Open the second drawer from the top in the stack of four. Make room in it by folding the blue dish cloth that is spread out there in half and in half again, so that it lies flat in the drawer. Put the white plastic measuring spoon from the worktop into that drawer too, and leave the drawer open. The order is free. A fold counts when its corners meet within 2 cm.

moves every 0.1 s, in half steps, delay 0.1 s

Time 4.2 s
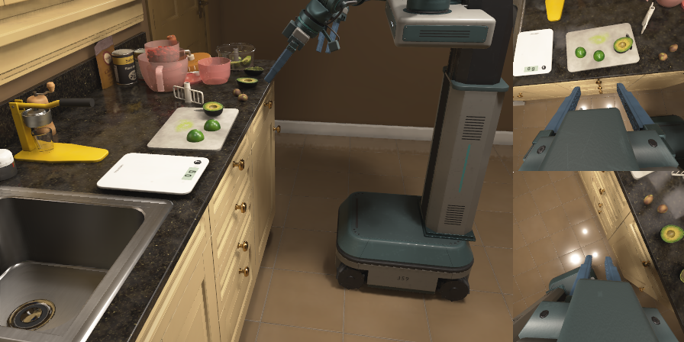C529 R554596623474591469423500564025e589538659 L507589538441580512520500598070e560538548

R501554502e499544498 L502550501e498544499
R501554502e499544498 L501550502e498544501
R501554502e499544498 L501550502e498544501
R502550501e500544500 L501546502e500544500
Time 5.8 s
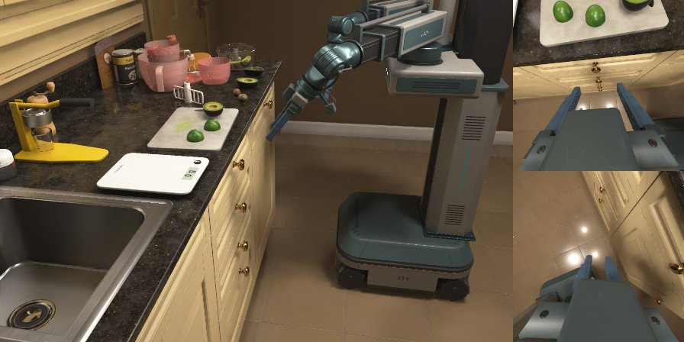C529 R554636623474591469423500564025e589578659 L507629538441580512520500598070e560578548

R499552502e499544498 L502548501e500544500
R500552500e499544498 L502550501e498544499
R502552501e501546498 L502550501e498546499
R502552501e501546498 L499548502e498546501
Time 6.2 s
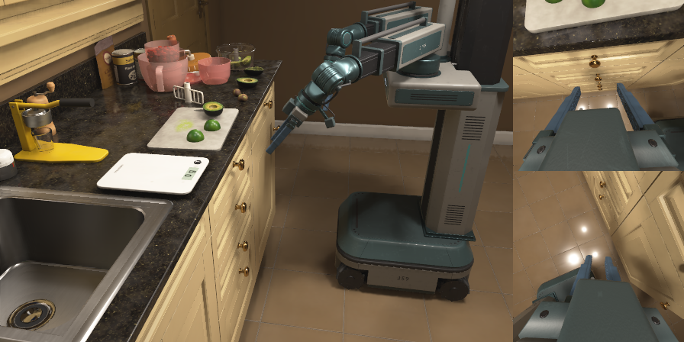C529 R554646623474591469423500564025e589588659 L507639538442580512520500598070e560588548

R501552502e500546500 L499550502e498546501
R501552502e500544500 L501548502e500544500
R501552502e501544498 L502548501e500544500
R501552502e500546500 L502548501e500546500
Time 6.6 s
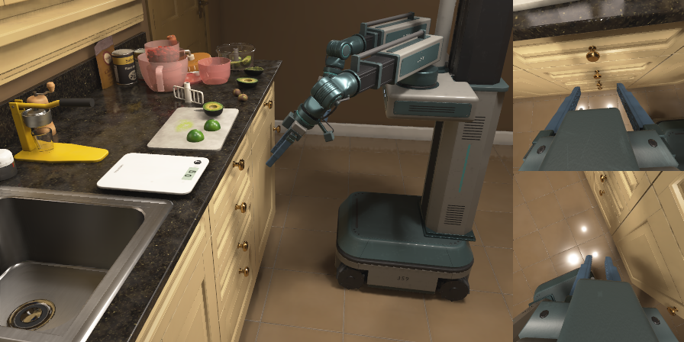C529 R554656623474591469423500564025e589598659 L507649538441580512520500598070e560598548

R500548500e502546501 L502546501e502546501
R500544500e503544503 L501542502e504544501
R502538501e505542504 L501534502e506542500
R501528502e503532503 L502526501e504532499
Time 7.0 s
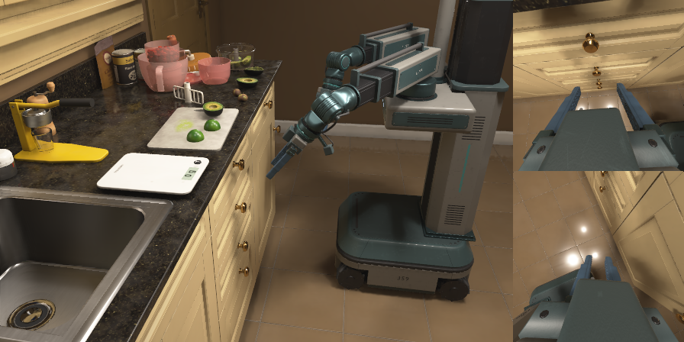C529 R554666623474591468423500564025e589608659 L507659538440579512520500598070e561608548

R501518502e502522501 L502518501e502522501
R501510502e500512500 L501510502e500512500
Re500506500 Le500506500
hold
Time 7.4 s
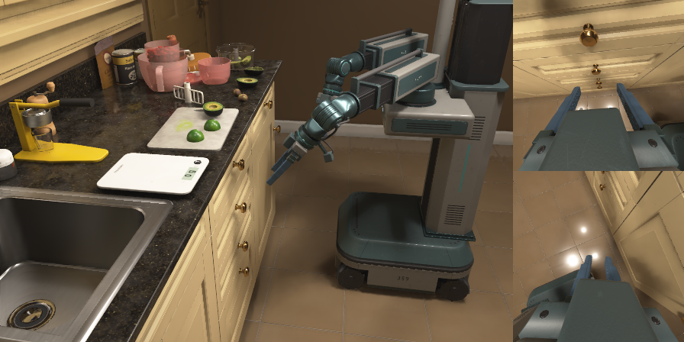C529 R554670623473591467423500564025e590613660 L507663538440579513520500598070e561613548

R500498500 L500496500
hold
hold
hold
R501504502e502506501 L501502502e502506501
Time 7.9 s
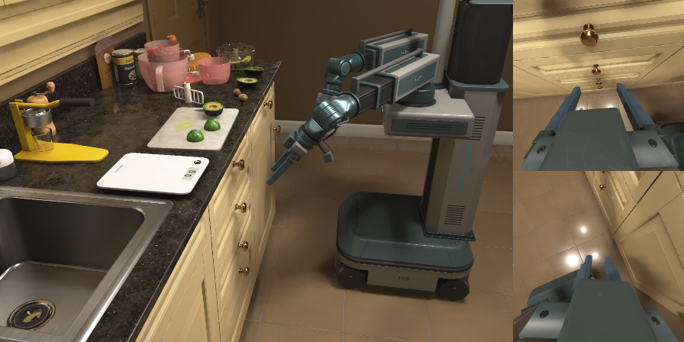C529 R554670623473591468423500564025e589613660 L507663538440579513520500598070e561613548

R501516502e502520501 L501516502e502520501
R502532501e502534501 L502530501e500534500
R502546501e499542498 L502544501e498542501
R499556502e495544494 L502554501e493544502
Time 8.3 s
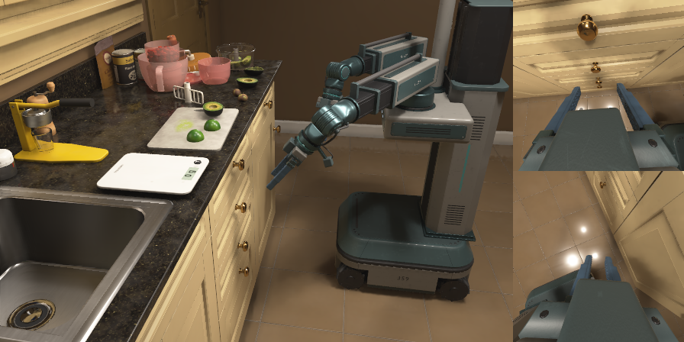C529 R554675623473591468423500564025e590617660 L507668538440579513520500598070e561617548

R499554502e495546494 L499554502e493546502
R501554502e499544498 L499552502e496544501
R503550503e500544500 L501548502e499544502
R502552501e501544498 L502548501e500544500
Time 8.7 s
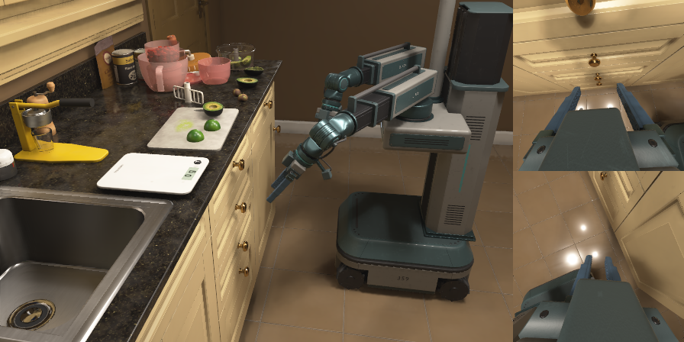C529 R554685623474591469423500564025e589627659 L507679538442580512520500598070e560627548

R500550500e501544498 L502546501e502544501
R500542500e503546503 L502538501e504546499
R501526502e505532506 L501524502e506532500
hold
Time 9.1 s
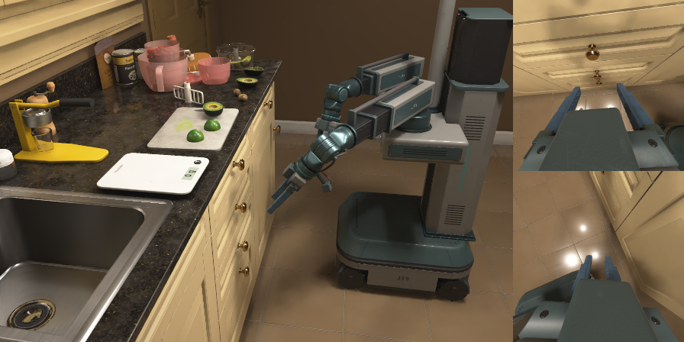C529 R554695623473591468423500564025e589637660 L507688538440579513520500598070e561637548

hold
L500494500
hold
hold
L486500504499500498500
